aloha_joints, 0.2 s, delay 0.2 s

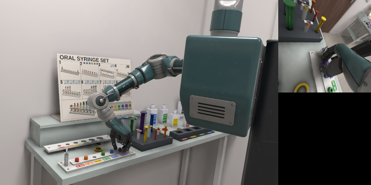R joints 88 26 -118 91 -77 94 32, 436 -131 31, 5 -6 -100, -84 -55 -2, 19, tips 15 30 124, 24 64 125, 6 65 125, -10 41 60, -21 39 55. Torso joints 754. Base. Camera -87 645 411, 50 -85 -15, -85 -52 10
[1.534, 0.451, -2.062, 1.596, -1.346, 1.640, 0.551, 0.20, 0.015, 0.030, 0.124, 0.024, 0.064, 0.125, 0.006, 0.065, 0.125, -0.010, 0.041, 0.060, -0.021, 0.039, 0.055, 0.754, 0.000, 0.000, 0.000]

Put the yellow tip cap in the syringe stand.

[1.590, 0.476, -2.037, 1.648, -1.309, 1.685, 0.569, 0.21, 0.015, 0.029, 0.124, 0.024, 0.064, 0.125, 0.006, 0.065, 0.125, -0.010, 0.040, 0.065, -0.021, 0.039, 0.058, 0.755, 0.000, 0.000, 0.000]
